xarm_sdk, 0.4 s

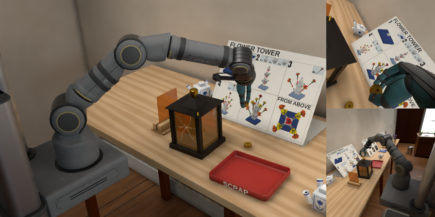R 558 -247 172, -1 1 -100, 89 45 0, 17, tips 14 23 104, 20 52 106, 5 53 105. Base. Camera -400 -1030 793, 55 70 -45, 75 -66 -10
arm.set_servo_cartesian([558.2, -246.7, 171.6, -179.9, -0.7, 116.9])
arm.set_gripper_position(179)
arm.move_thumb(13.7, 22.8, 104.4)
arm.move_index(20.2, 51.6, 105.6)
arm.move_middle(4.8, 53.2, 105.0)
base.move(0.0, 0.0, 0.0)

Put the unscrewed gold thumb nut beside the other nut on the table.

arm.set_servo_cartesian([570.2, -307.8, 94.1, -180.1, -0.1, 96.9])
arm.set_gripper_position(23)
arm.move_thumb(15.6, 39.9, 99.3)
arm.move_index(18.5, 42.2, 102.3)
arm.move_middle(4.9, 45.6, 101.6)
base.move(0.1, 0.1, 0.0)
